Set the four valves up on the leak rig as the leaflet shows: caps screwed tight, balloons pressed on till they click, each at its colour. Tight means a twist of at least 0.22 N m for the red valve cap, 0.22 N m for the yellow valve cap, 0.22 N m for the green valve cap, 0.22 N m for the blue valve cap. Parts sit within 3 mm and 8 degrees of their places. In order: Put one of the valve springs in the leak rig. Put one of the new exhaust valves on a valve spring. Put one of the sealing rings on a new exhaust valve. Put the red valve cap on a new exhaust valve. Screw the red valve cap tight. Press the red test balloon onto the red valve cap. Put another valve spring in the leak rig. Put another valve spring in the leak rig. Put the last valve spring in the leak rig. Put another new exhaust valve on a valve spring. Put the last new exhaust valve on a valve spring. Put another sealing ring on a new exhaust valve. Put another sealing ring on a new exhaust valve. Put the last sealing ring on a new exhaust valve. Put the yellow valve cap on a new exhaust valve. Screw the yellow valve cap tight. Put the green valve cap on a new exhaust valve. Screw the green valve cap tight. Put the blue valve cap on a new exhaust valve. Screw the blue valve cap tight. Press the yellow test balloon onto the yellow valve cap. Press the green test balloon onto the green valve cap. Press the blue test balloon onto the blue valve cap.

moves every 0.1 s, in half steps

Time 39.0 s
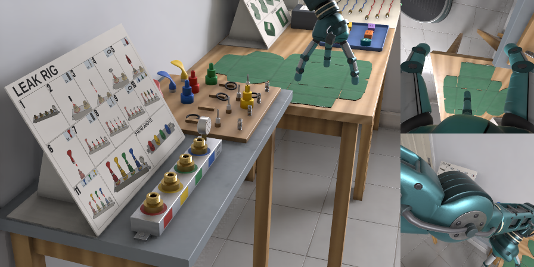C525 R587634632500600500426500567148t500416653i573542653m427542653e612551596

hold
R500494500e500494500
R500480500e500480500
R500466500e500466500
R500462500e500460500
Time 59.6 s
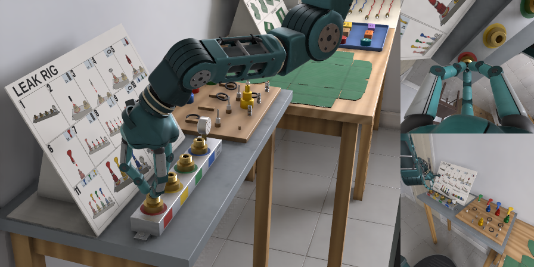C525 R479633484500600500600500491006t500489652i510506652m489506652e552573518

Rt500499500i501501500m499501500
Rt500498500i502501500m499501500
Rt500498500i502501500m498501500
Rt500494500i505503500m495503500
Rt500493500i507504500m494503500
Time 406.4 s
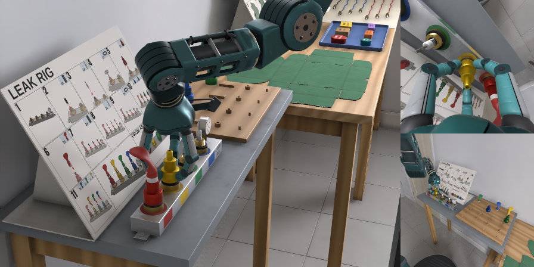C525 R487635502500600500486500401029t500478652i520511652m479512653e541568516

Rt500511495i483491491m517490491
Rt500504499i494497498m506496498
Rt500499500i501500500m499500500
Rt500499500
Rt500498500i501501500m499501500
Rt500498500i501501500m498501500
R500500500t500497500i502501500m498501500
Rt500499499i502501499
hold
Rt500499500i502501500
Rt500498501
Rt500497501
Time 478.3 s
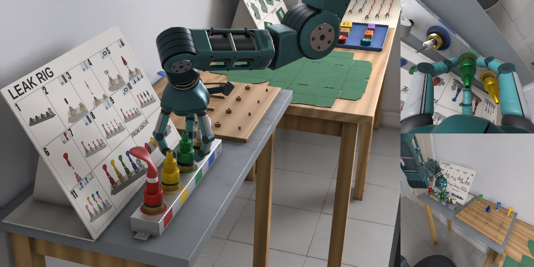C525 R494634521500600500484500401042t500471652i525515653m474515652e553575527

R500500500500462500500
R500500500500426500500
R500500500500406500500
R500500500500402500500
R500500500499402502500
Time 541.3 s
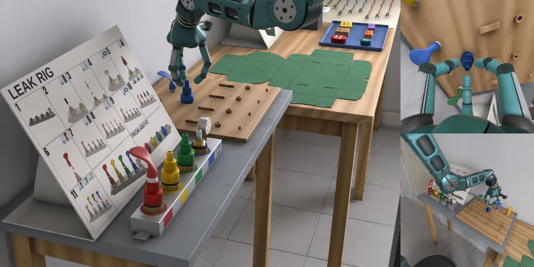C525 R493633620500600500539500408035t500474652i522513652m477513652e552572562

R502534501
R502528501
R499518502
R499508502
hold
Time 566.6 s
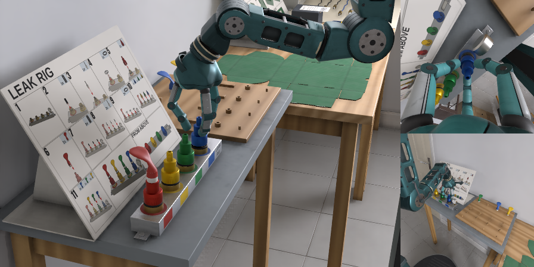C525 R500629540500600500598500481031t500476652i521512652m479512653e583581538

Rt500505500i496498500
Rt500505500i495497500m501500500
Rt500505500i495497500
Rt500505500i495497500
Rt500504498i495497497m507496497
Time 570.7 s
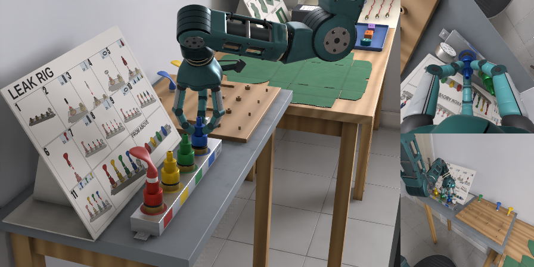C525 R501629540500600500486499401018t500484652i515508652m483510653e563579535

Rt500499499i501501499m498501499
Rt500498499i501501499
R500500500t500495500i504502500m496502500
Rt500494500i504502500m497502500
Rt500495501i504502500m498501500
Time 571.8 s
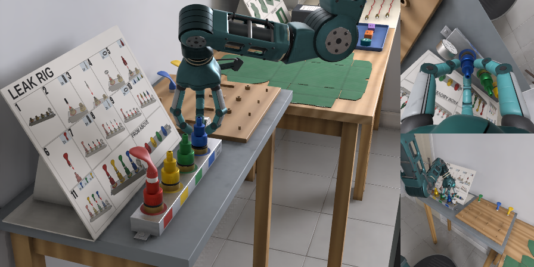C525 R501629540500600500501500400031t500476652i521512652m479512652e564579535

R502500501500418500500
R500500500500414500500
R499500502499414502500
R499500502499414502500
R500500500499414502500
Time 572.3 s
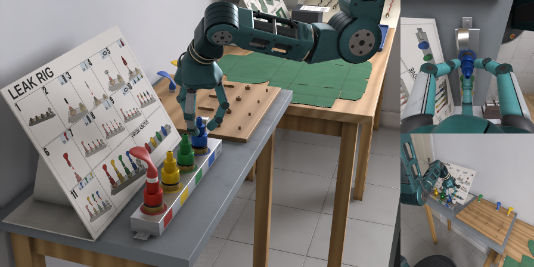C525 R501629540501600500570499428031t500476652i521512652m479512652e576581537

R500500500502414501500
R500500500502416501500
R499500502499420502500
R499500502499448502500
hold
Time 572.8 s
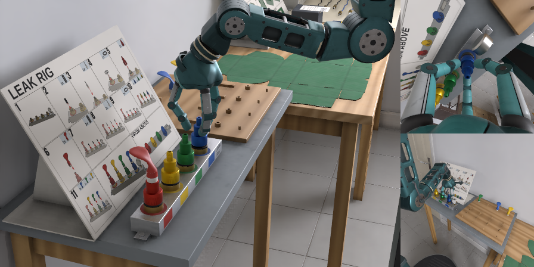C525 R500629540500600500598500481031t500476652i521512652m479512652e583581538

hold
hold
R500500500
hold
R500502500
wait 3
Rt500505500i496498500m504498500
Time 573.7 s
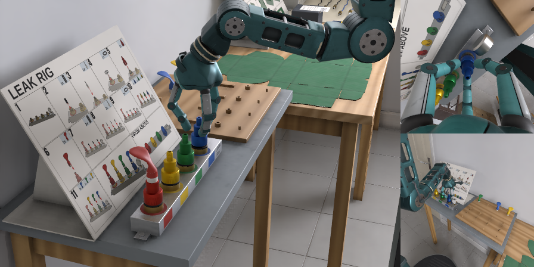C525 R500629540500600500598500480031t500476652i521512652m479512652e583581538

hold
Rt500505500
Rt500505500i496498500m504498500
Rt500505500i496498500m500500501
Rt500505500i496498500m499500500
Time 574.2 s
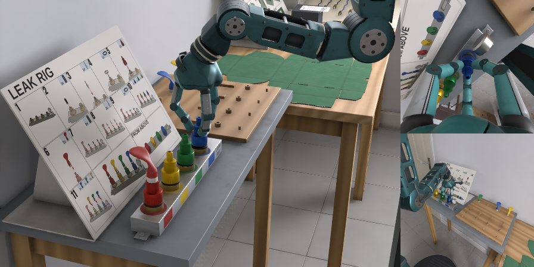C525 R500629540500600500598500480021t500483653i516509653m482510653e583581538

Rt500504498i495497498m506497497
Rt500511494i486492492m517490491
Rt500514492i481489488m521488488
Ri482490489
hold
Ri483491490
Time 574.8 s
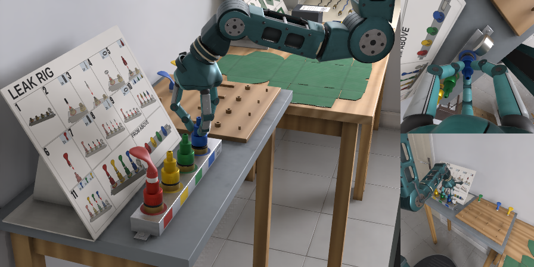C525 R500629540500600500598500480017t500485652i514508652m484509652e583581538

Ri483491490
Ri482490489m520488488
hold
Rt500514492i481490488m521488487
Rt500515492i481490488m522488487
R502498501500518500500i480489488
R502498501500550500500i480489487m523487486
R503498499500574500500t500517491i478489486m524486485
R501498498500584500500t500519489i476488484m527485482
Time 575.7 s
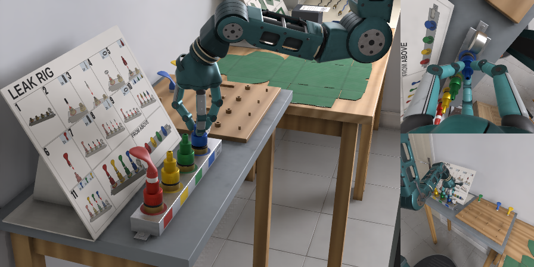C525 R501629540500600500588500453016t500485652i514508651m484509652e581581538

R501498498500586500500i476488484
R501498498500588500500i476488484
R501498498500588500500i476488484
R501498498501586498500i476488484
R499498497501586498500i476488484
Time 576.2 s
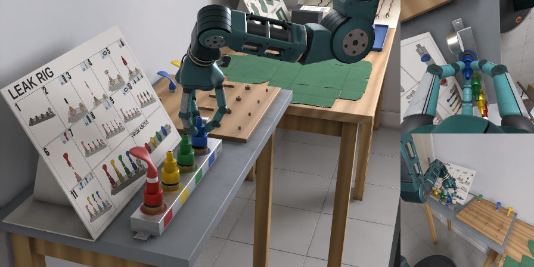C525 R501629540499600500532500405016t500486651i514508651m484509652e571580536

R498498499499586497500i476488484
R498498499500568500500i476488484
R498498499500536500500i476488484
Ri476488484
Ri476488484
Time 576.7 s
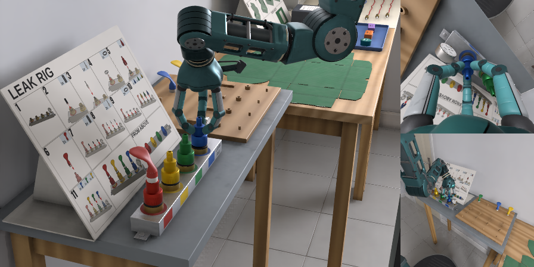C525 R501630540499600500486500401016t500486651i514508651m484509652e563579535

Ri476488484
Rt500509495i487494493m514492492
Rt500499500i499500500m501500500
Ri501500500m499500500
Rt500499500i501501500m499501500
Rt500499499i501501499m498501499
Rt500498499i501501499
Rt500496500i502501499m497502500
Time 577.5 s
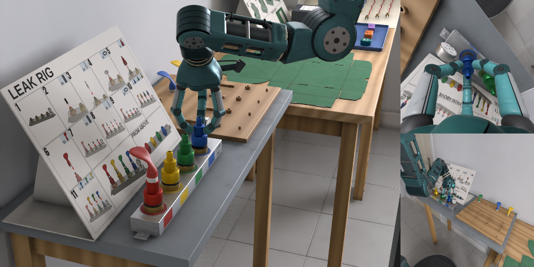C525 R501629540500600500486500401023t500483651i517510652m481511652e563579535

Rt500497500i502501499m498501500
Ri502501500m499500501
Rt500498500
Rt500498501i501501501
Rt500497501
R500500500500482500500
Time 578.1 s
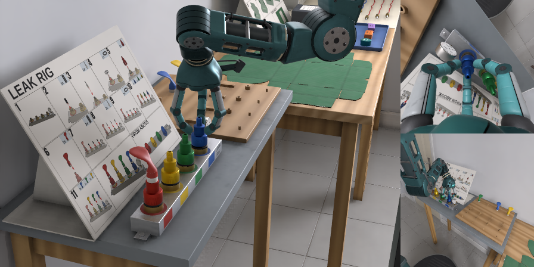C525 R501629540500600500487500401029t500477652i520511652m480512653e563579535

R500500500500450500500i501500501
R500500500500426500500
R502498501500416500500
R500498500500414500500
R499500502500414500500
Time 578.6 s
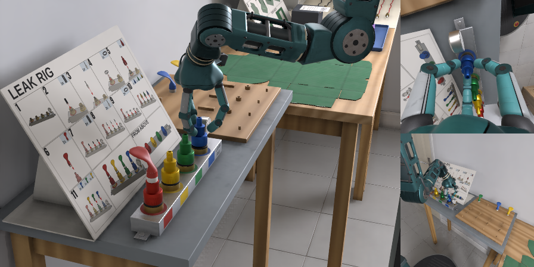C525 R501629540501600500551500414030t500477652i521512653m480512653e572580536

R499500502499414502500m499500500
R500500500499414502500
R500500500499414502500
R502500501500414500500
R499500502501434503500
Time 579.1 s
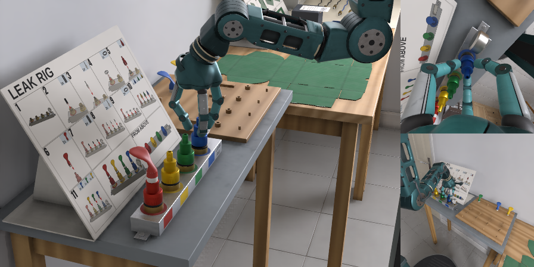C525 R501629540501600500594499466031t500477652i521512653m479512653e582581538

R499500502501466503500
R499500502500490500500
hold
hold
hold
Rt500504500i495497500m505497500
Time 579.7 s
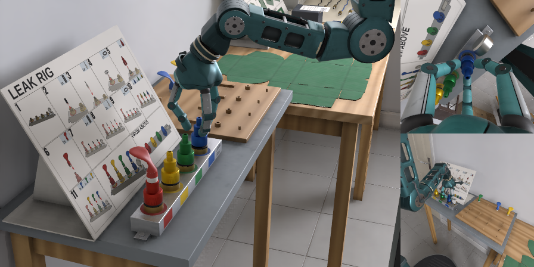C525 R500629540500600500598500481031t500477652i521512653m479512653e583581538

hold
Rt500504501i495497500
Rt500504500i495497499m501500499
Rt500505500i495497500m500500499
Rt500506500i499500500
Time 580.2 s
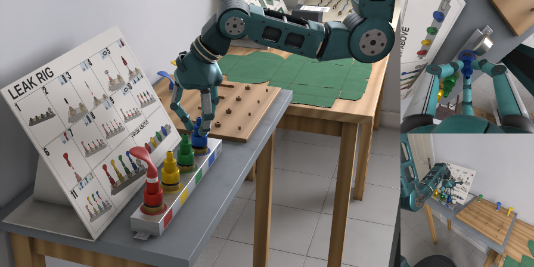C525 R500629540500600500598500481020t500483653i515509653m481511653e583581538

Rt500501500i498499499m502499499
Rt500508496i488493493m513493494
Rt500514491i479488486m522487487
Rt500514492i480489488m521488489
hold
Ri482490489
Ri482490489
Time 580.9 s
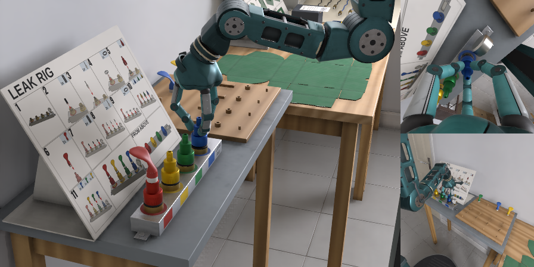C525 R500629540500600500598500481017t500485652i513508652m483510652e583581538

Ri482490489
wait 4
R501498498
hold
hold
R501498498500534500500t500516492i478489486m523487486
R502498496500568500500t500513494i481491489m520489489
R502498496500586500500t500515492i479490487m522488487
R501498498500586500500t500517491i477488485m524487485
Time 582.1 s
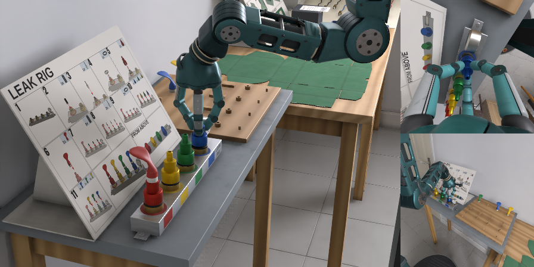C525 R501629540500600500585500447017t500485652i513508652m483510652e580581538

R499498497500588500500t500519489i474487483m527485483
R499498497500588500500i474487482m527485482
R499498497502588501500i474487483
R499498497501586498500i474487483
R499498497501588498500i474487483
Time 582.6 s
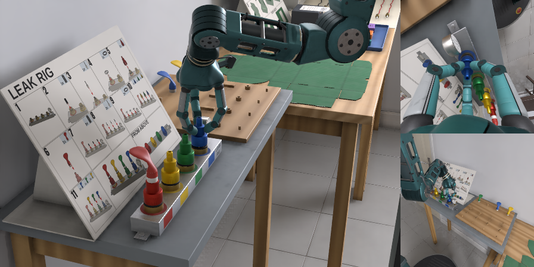C525 R501629540500600499518499402016t500485651i513507652m483510652e570580536

R496498498500582500500i475487483
R496498498502554501500i475488483
Ri474488483
Ri474488483m527485482
Ri474488483m527485482
Rt500514493i480491488m521489488
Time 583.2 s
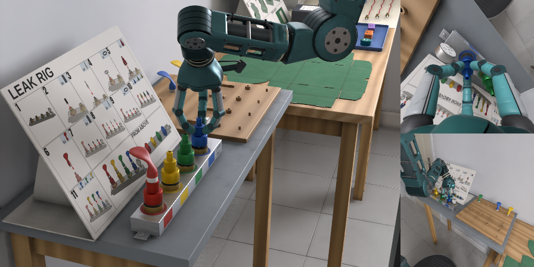C525 R501629540500600500487500401016t500485651i513507652m483510652e563579535

Rt500505498i493497497m508496497
R496498500500502500500t500499500i501500500m499500500
Rt500499500
Rt500498499i501500499m498501499
R498500499t500498499i501500499
Rt500495500i504502499m496502500
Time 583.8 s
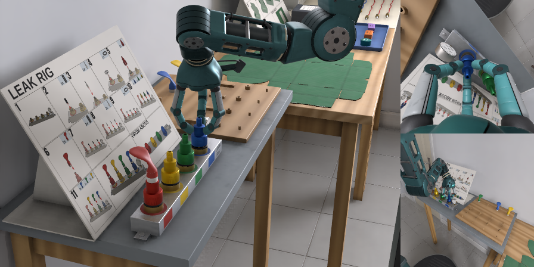C525 R501629540500600500486500401023t500482651i517510652m481511652e563579535

Rt500495501i505503500
Rt500496501i505503500m499501501
Ri502501500
Rt500498500
Rt500499500
R502500501500494500500
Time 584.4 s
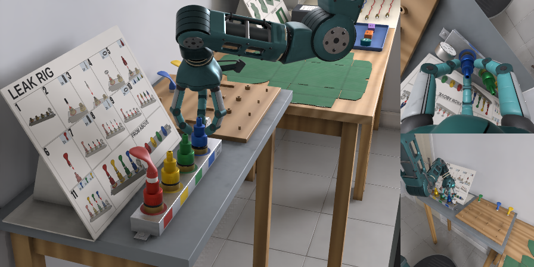C525 R501629540500600500486500401031t500476652i521512652m479512653e563579535

R500500500500466500500i500500501
R500500500500434500500
R500500500500418500500
R500500500500414500500
R499500502500414500500
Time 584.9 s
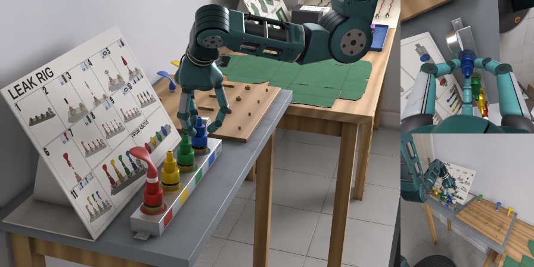C525 R501629540501600500545500411031t500476652i521512653m479512653e571580536

R499500502499414502500
R500500500499416502500
R500498500499416502500
R500498500500414500500
R499500502500420500500
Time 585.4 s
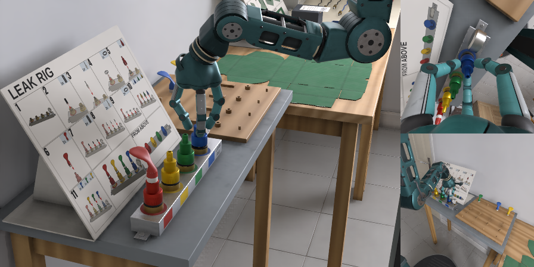C525 R501629540501600500594499466031t500476652i521512653m479512653e581581538

R499500502499448502500
hold
hold
R500502500500500500500
hold
